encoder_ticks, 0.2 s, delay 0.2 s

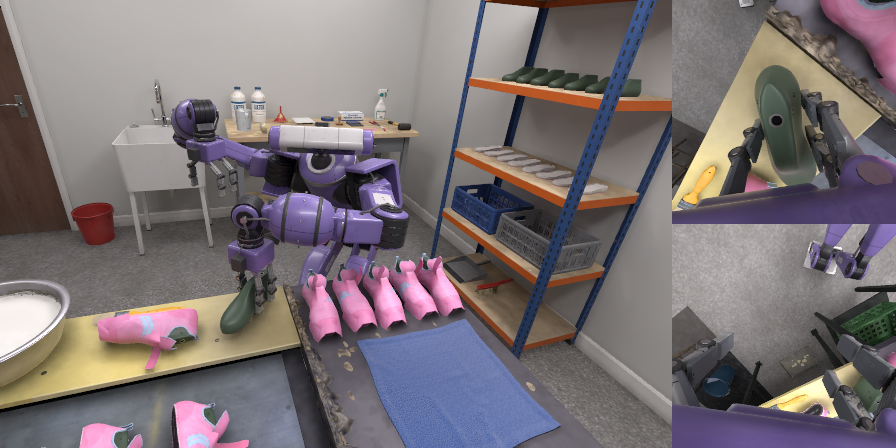R joints 129 103 -52 125 -55 111 -119, 412 -263 214, 0 0 -100, 0 100 0, 128. L joints 124 60 -71 97 97 -96 67, 619 66 51, 0 0 -100, -4 100 0, 55. Torso joints 269. Camera 1222 578 663, -81 -38 -45, -45 89 5
3512,3223,1459,3471,1427,3307,695,128,3456,2733,1240,3150,3157,961,2813,55,269

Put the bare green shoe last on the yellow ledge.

3512,3224,1459,3471,1427,3307,695,128,3432,2731,1234,3159,3136,981,2816,45,269
